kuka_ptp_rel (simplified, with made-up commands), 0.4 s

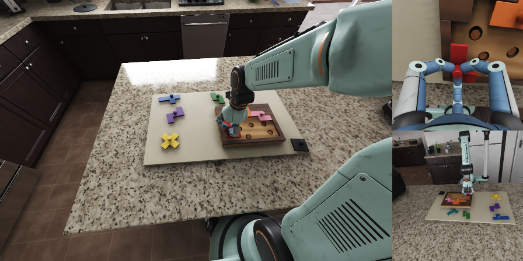R joints -4 1 122 -1 47 121, 349 24 67, 0 0 -100, -45 -89 0, 11, tips 0 -14 131, 12 7 131, -12 7 131. Torso joints 235. Base. Camera 44 202 554, 54 -6 -84, -11 -99 0

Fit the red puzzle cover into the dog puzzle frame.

PTP_REL {A1 0.01, A2 1.73, A3 0.79, A4 -0.03, A5 -2.56, A6 1.57}
GRIP(0.2)
